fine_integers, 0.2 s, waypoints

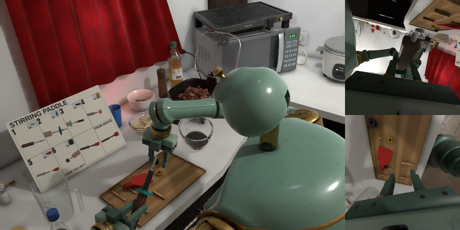R 493 -113 1054, 14 9 -99, -95 -26 -16, 41. L 391 94 1071, 1 -99 -12, 100 1 1, 26. Base. Camera -174 564 1801, 56 -65 -51, -79 -61 -8
49341,-11298,105371,-23741,17974,-851,4095,39116,9418,107127,12964,12931,-11398,2626,0,0,0

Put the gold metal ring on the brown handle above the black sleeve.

51644,-13484,101131,-24129,18276,-519,4086,39105,9420,107135,12957,12913,-11404,18,-4,15,-1
